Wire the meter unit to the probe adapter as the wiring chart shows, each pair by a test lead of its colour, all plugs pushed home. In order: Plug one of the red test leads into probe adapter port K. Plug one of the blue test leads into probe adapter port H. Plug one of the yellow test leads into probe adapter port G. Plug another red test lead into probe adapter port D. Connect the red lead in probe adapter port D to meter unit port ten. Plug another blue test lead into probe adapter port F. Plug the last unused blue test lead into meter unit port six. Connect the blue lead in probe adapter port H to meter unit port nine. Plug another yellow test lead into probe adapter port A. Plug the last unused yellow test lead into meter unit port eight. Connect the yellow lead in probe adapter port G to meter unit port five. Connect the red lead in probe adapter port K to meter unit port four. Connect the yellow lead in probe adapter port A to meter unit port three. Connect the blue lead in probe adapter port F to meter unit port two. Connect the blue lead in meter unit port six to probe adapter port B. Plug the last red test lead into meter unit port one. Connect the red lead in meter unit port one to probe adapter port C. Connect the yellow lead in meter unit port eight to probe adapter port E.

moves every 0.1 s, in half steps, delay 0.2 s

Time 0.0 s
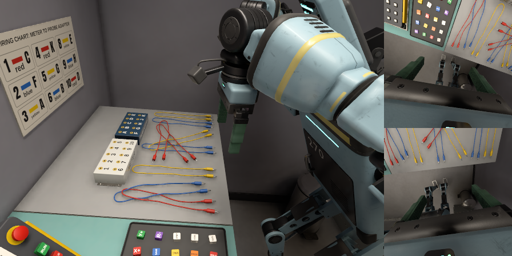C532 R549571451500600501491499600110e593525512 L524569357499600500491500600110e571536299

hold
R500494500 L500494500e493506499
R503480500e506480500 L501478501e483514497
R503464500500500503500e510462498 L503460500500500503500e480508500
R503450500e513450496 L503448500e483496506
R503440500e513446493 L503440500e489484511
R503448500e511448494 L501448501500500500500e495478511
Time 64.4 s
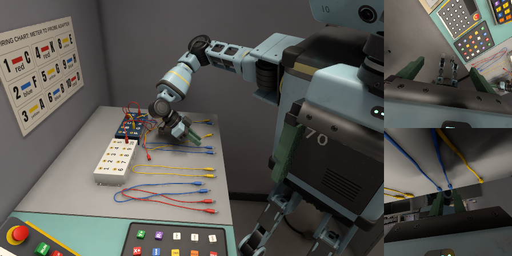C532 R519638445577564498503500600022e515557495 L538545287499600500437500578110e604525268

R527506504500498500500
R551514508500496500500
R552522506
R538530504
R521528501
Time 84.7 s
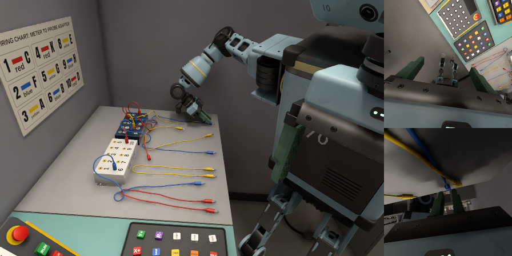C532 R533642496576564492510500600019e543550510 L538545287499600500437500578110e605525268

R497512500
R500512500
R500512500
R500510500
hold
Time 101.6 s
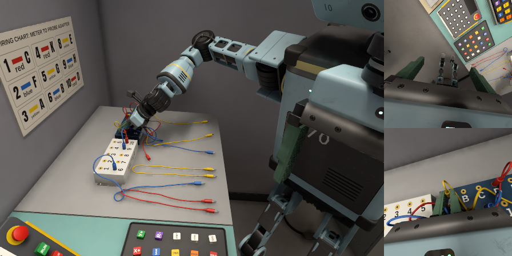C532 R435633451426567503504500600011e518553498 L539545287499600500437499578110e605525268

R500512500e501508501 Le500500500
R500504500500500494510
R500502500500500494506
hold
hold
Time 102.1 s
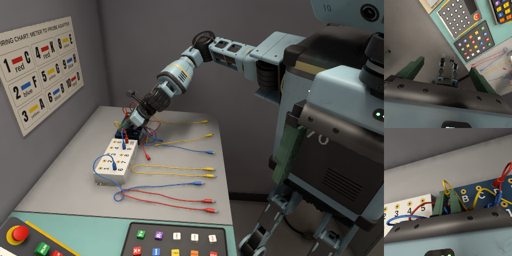C532 R435633451427569503504500600021e519554498 L538545287499600500437500578110e605525268

R501496499
R508474497498500493500
R520450497498500484503
R532428492498500476500
R545418485499500469500
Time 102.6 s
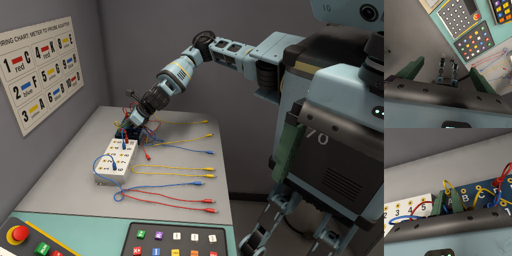C532 R436629451430572503504500600018e521552500 L538545287499600500437500578110e605525268

R555426478499500463500
R559440471498498462500
R560456466498498462500
R563468464499500460500
R566480461499500460500
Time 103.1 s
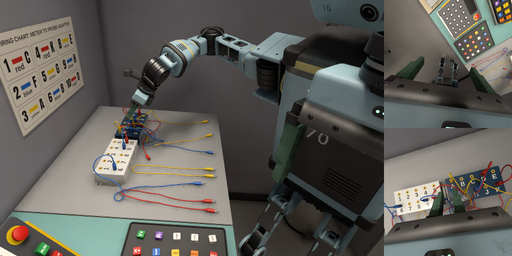C532 R449611446454589502504500600022e525549502 L538545287499600500437500578110e605525268

R566488458499500460500
R567496456499500460500
R569504455499500460500
R571510452499500460500
R571516449499502460500
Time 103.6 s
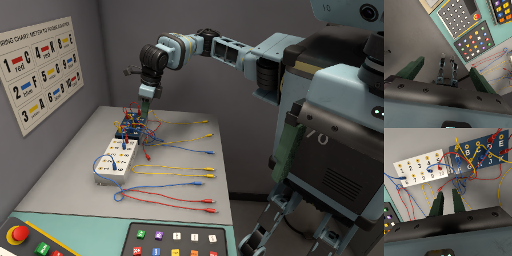C532 R467607435488599501503500600022e518551497 L538545287499600500437500578110e605525268

R574520449498502462500
R576524448498500462500
R577528446498500462500
R577532446499500460500
R576538448498500462500
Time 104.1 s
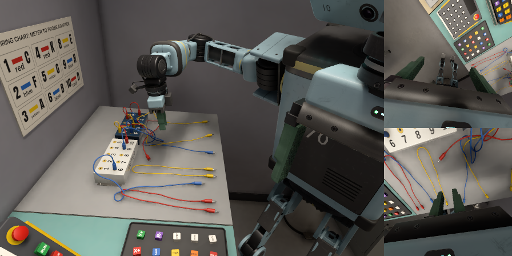C532 R487611422523597499503500600022e509556490 L538545287499600500437500578110e605525268

R574542449498500462500e471524464
R571548452499500463500e471526461
R566552455499500463500
R556564462498500462500
R545566468497500463500
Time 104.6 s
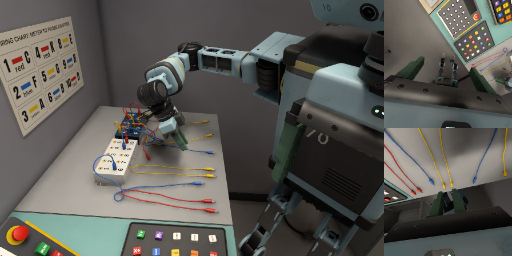C532 R507622408555584499503499600022e501564479 L538545287499600500437500578110e605525268

R529564481499500469500
R517554491498500476500
R507530496498500487500
R501510499
hold
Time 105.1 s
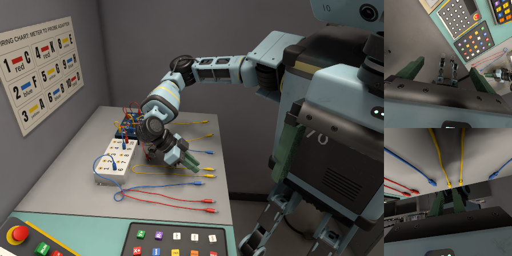C532 R516638402576564498502500600022e498574471 L538545287499600500437500578110e605525268

hold
R528506505
R554514508
R557524508
R540528505
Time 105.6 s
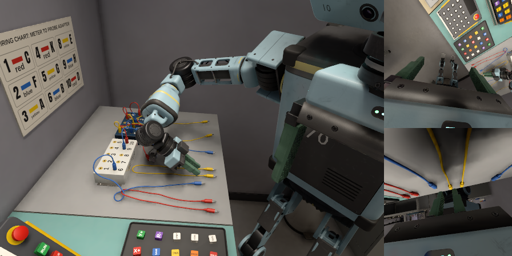C532 R520639403576565498502500600022e499574472 L538545287499600500437500578110e605525268

R520526502
R507520501
R501512499
hold
R500504500
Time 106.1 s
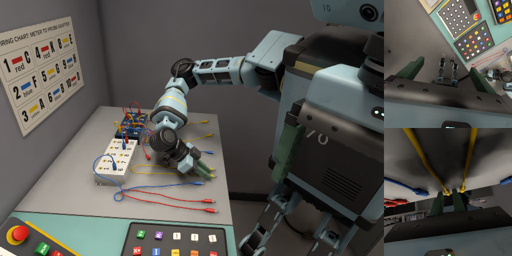C532 R527645404576565498502500600021e500576473 L538545287499600500437500578110e605525268

hold
R500504500500500500479
hold
hold
hold
hold
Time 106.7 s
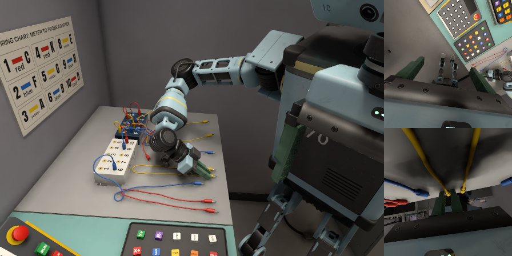C532 R527645403577564498502500600011e500576473 L538545287499600500437500578110e605525268

hold
R499480501502498510500
R496454501503496520500
R486430500500494528500
R477422503499492533500
R465422505499492535500
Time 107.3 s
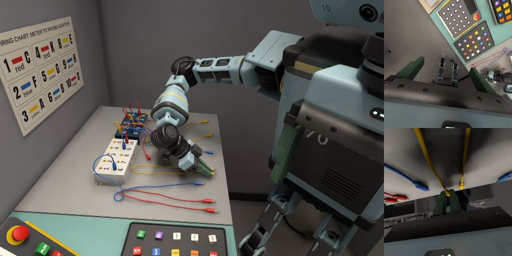C532 R526639404570571500501499600010e500571476 L538545287499600500437500578110e605525268

R455430506499492535500
R445438508499492535500
R436446508499492535500
R427454510499492535500
R420460511496492535500
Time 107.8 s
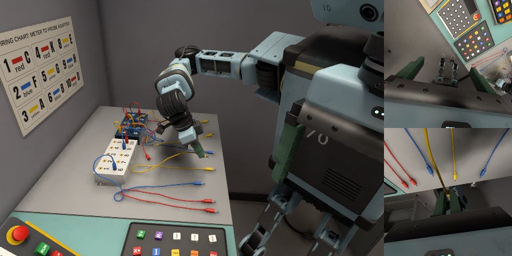C532 R514620405543590503493500600010e502562480 L538545287499600500437500578110e605525268

R414466511496492535500
R410470513496492535500
R405476511495492537500
R401480513495492537500
R403484514495492537500
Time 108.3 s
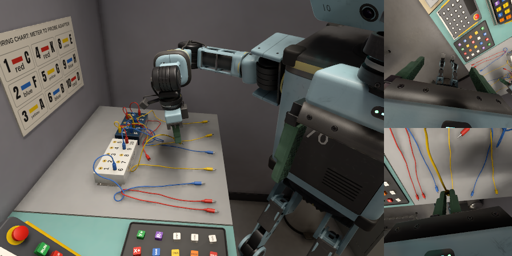C532 R492610408511599502486500599010e503559483 L538545287499600500437500578110e605525268

R403488514492492537500
R404496513492492537500
R404504513492492537500
R410512513492492537500
R417522511492492537500
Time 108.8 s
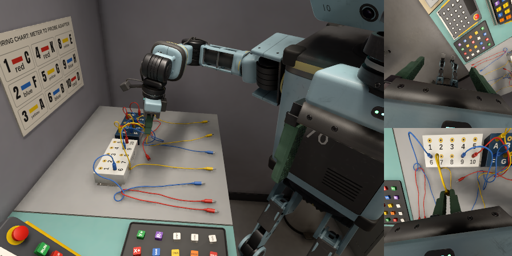C532 R466607412478597495479500598010e506557487 L538545287499600500437500578110e605525268

R431538508491492536500
R445554508491494536500
R466566506491494530500
R484572502493494524500
R497562500495496517500
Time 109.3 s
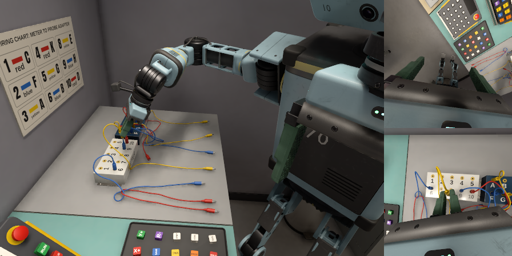C532 R446618414447583485472499596011e510557490 L538545287499600500437500578110e605525268

R503546497496496510500
R503524497497498503500
R503510500
hold
hold
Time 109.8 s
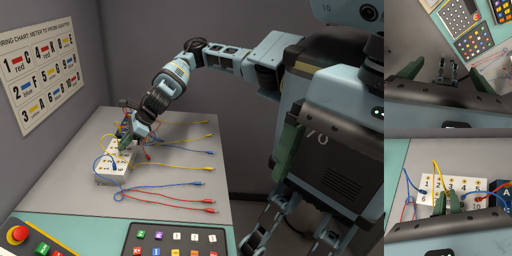C532 R445628414440578481470500595011e510559490 L538545287499600500437500578110e605525268

R503502500
R504504499
R503508500
R500512500
R500518500
R501522499
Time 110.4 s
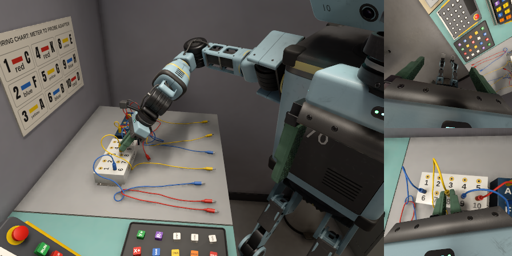C532 R446629414441578481470500595011e510559490 L538545287499600500437500578110e605525268

R501530501
R501534501
R504532501
hold
hold
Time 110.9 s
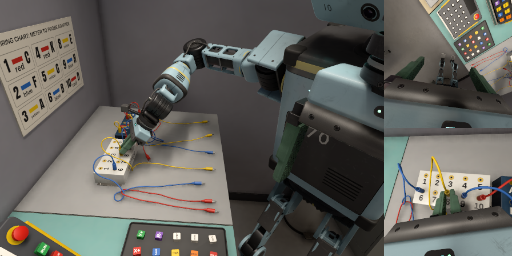C532 R446633414439577481470500595011e509560489 L539545287499600500437499578110e605525268

hold
hold
hold
hold
hold
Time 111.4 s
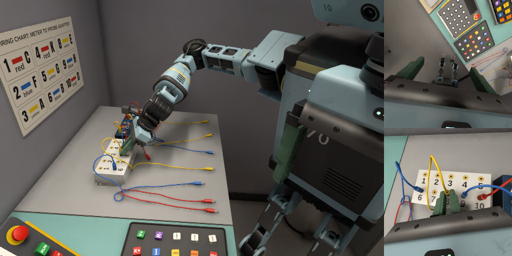C532 R446633414439577481470500595011e509560489 L538545287499600500437499578110e605525268

hold
hold
hold
hold
hold
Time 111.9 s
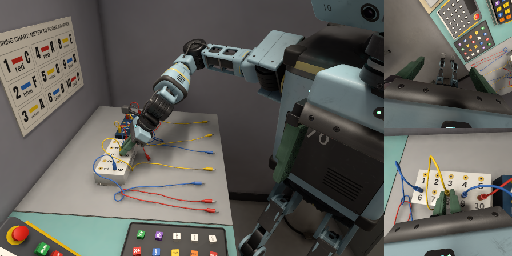C532 R446633414439577481470500595011e509560489 L538545287499600500437499578110e605525268

R501512501
R501504501501500496510
R500504500501500496507
R500502500
hold
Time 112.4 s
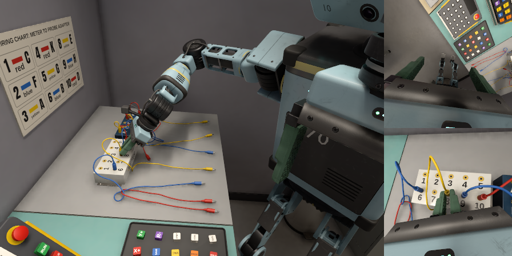C532 R446633414440578481470500595020e509560489 L538545287499600500437500578110e605525268

R501496501500500497505
R507476504501500493500
R516450510504500487500
R530428518507500479500
R543420528509500470500
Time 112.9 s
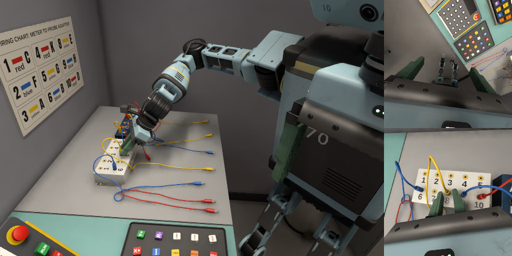C532 R448628415444581482470500595023e511558491 L538545287499600500437500578110e605525268

R550424537511498466500
R553438546511498466500
R556454554512498464500
R556466560512500464500
R558478564511500463500
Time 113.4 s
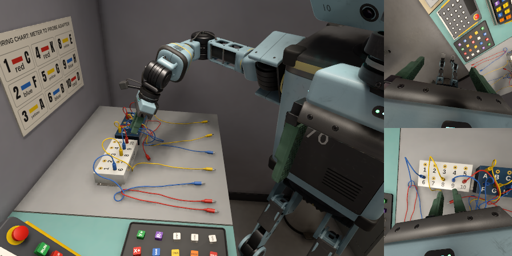C532 R461610426470595490469500595023e518550497 L538545287499600500437500578110e605525268

R559488568512500462500e526486517
R559496574514500463500e530492521
R559502577512500464500e533488521
R562510580512500464500e533482518
R565516582514498463500
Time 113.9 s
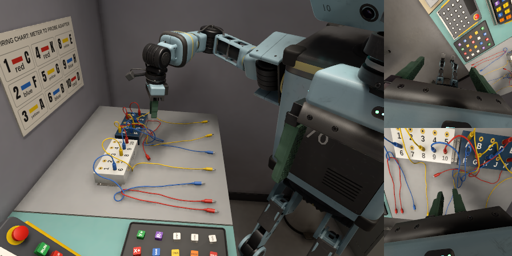C532 R475606442498600499469500595023e526546502 L538545287499600500437500578110e605524269

R565518585512498464500
R566522587512500464500
R566528587514500466500
R565532582514500466500
R564536581512500467500
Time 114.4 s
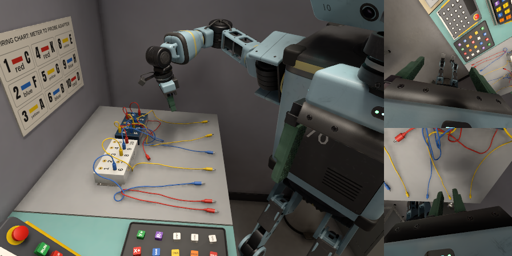C532 R492611465531595510468500595023e535540506 L538545287499600500437500578110e605524268

R562540580512500467500e506494500
R559546577511500466500e494504497
R555552573512498464500e479512493
R548560563514498466500
R539568552512500467500
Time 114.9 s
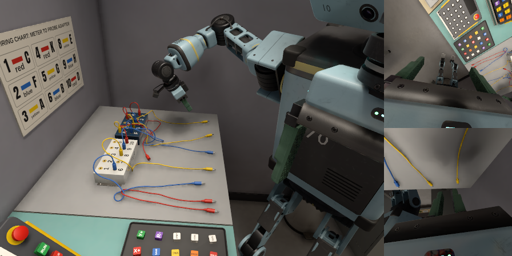C532 R509622486558579519468500595023e535539506 L538545287499600500437500578110e605525268

R526566534511500472500
R512554517510498479500
R504530504505498489500
R501510501
hold
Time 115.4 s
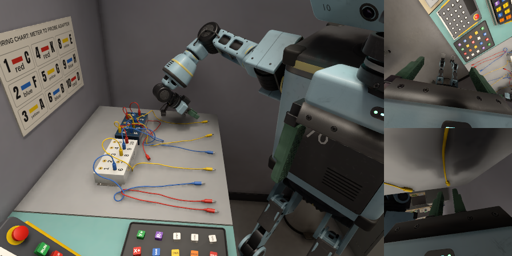C532 R517638496576559527467500594023e523548500 L538545287499600500437500578110e605525268

hold
R527506509500498500500
R553514518500496500500
R553524518500496500500
R537530514499496501500
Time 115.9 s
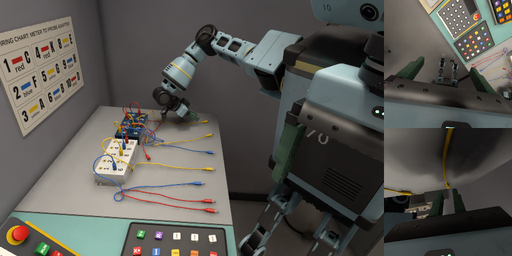C532 R521639498576558528466500594023e524546501 L538545287499600500437500578110e605525268

R518528507
R506520503
R500510500
hold
hold
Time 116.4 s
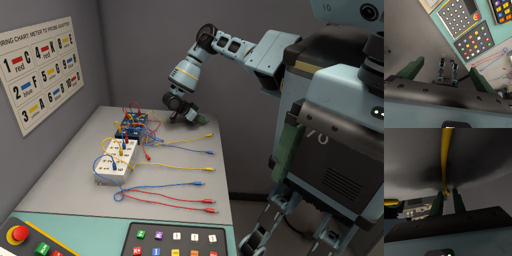C532 R527645500575559529464500593023e523547501 L538545287499600500437500578110e605524268

R499502499500500500478
hold
hold
hold
hold
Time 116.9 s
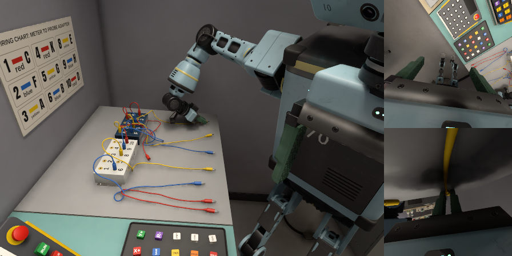C532 R527645499576559529464500593011e523548501 L538545287499600500437500578110e605525268

hold
R497478500497504509500
R494454497495508517500
R487432490492512526500e573438528
R478424482489514531500
R464426474489514534500
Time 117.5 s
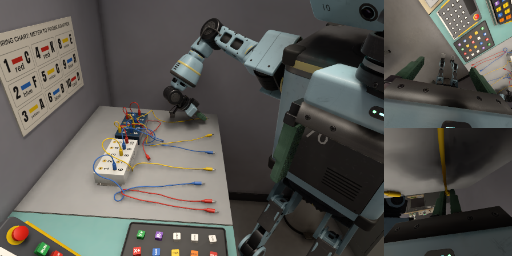C532 R526637499570568523468500595011e532539504 L538545287499600500437500578110e605525268

R453432465491514533500
R443440459492516531500
R434446453492516534500
R424454446494516535500e520502508
R418458441495514534500e503512506
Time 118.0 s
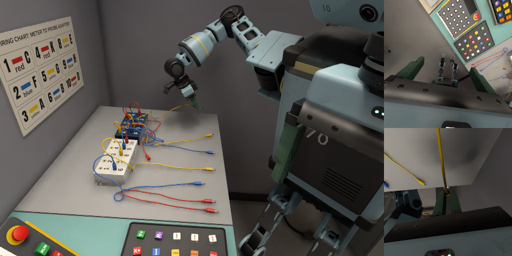C532 R512619489547588509482500598011e547529508 L538545287499600500437500578110e604525268

R411466436495514534500e487516502
R408472434496514533500e475518498
R406476434496514533500e465520494
R407480432499514533500e456524491
R407484432499514533500e450528488
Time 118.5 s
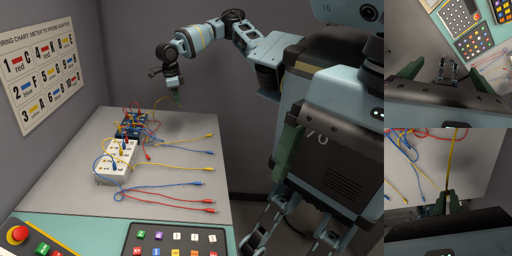C532 R489610472518598501496500600011e543533508 L538545287499600500437500578110e605525268

R404486432499512533500
R404492432501512531500
R406496431502514532500
R406500434503514534500
R406504434503514534500
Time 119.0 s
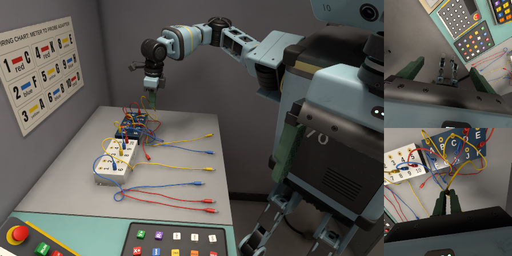C532 R463607454489599501508500600011e528542503 L538545287499600500437500578110e605525268

R408514436505514535500
R414524439508514535500
R427540449508514535500
R441554460508514535500
R464568477509512531500
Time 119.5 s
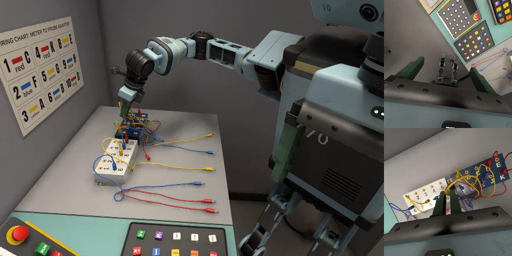C532 R440611437460591509522500598011e511555492 L538545287499600500437500578110e605525268

R483572489507510524500
R494564497506506517500
R499546501503504511500
R501524501
R501508501
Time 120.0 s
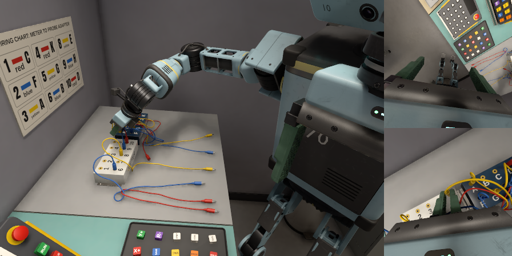C532 R434627433444581517530500596011e507563486 L538545287499600500437500578110e605525268

hold
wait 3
R501502499
R501504499
R501508499
R500512500
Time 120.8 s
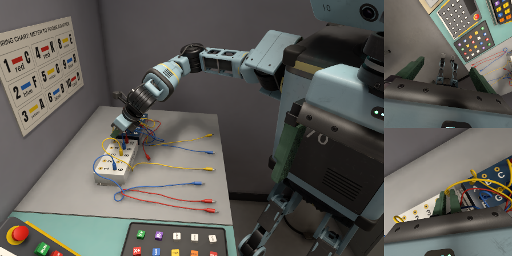C532 R435628434443581517530500595011e507564486 L538545287499600500437500578110e605525268

R500518500501494501500
R500522500501488501500
R503530500500480500500
R504536501500474497500
R504532501500480497500
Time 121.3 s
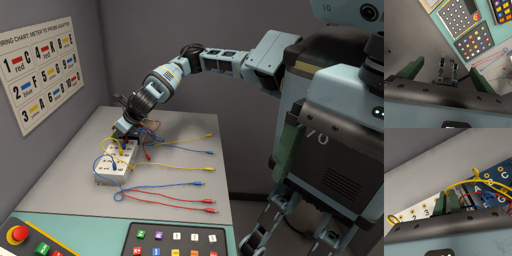C532 R435632433441580513522500598011e508563487 L538545287499600500437499578110e605525268

hold
hold
hold
R503512500
R500506500500500494510
R500504500500500494506
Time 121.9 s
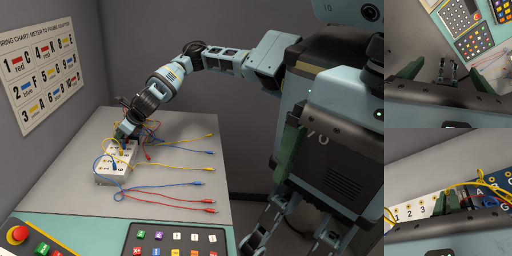C532 R435633433439579508513500599011e509562489 L538545287499600500437499578110e605525268

R500494500
R510472498500504497504
R517446497500508494500
R527420495498514490500
R535410495495520485500
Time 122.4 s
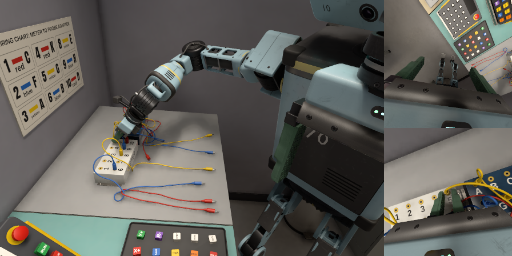C532 R436630433442581509515500599023e509560489 L538545287499600500437500578110e605525268

R539414494495526482500
R541428492495528479500
R538450492493530476500
R535470492491530478500
R534490494490530479500
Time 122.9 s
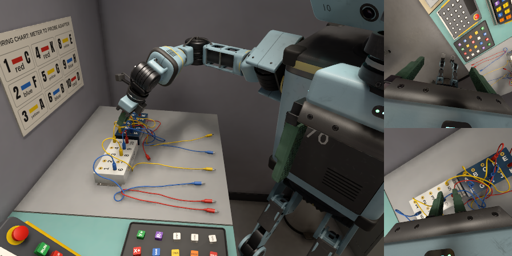C532 R446609432458589515535500594023e509557489 L538545287499600500437500578110e605525268

R534504494490530479500
R534516494488530480500
R532524492487530482500
R534534494487530482500
R534542494486530483500
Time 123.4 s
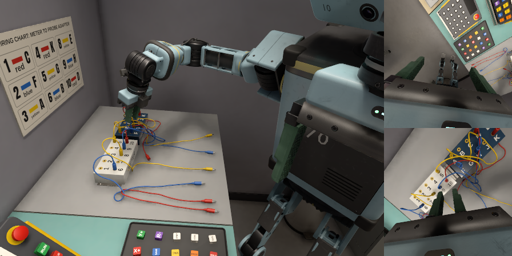C532 R455609430480597514559500580023e507559487 L538545287499600500437500578110e605525268

R532552492484530485500
R531562494484528485500
R528574494483528486500
R524582495481528488500
R516580498484524490500
